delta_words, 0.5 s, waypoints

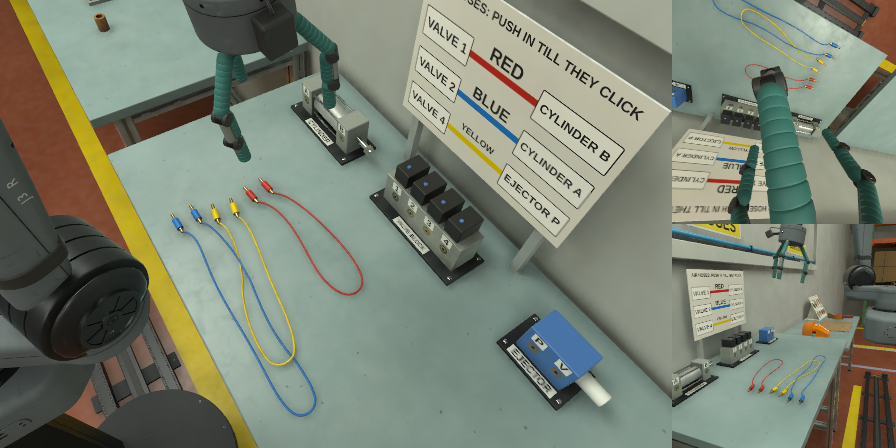R -66 392 434, 9 99 14, -99 11 -11, 128. Base. Camera 787, 3 83 56, 100 -3 0

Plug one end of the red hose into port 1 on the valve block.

R right 2 near 4 tipaway 0 B500521500
